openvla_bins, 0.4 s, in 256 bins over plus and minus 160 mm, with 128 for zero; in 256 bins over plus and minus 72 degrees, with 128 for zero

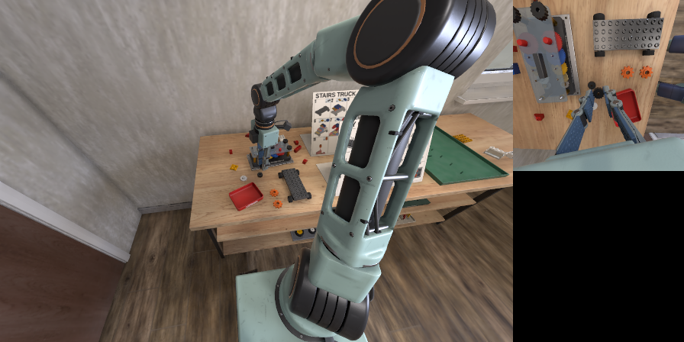R 27 -32 701, 0 67 75, 44 67 -60, 23. Base. Head -8 48. Camera 604, 0 -67 -74

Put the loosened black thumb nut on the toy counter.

134 167 141 128 140 141 19 128 128 128 128 128
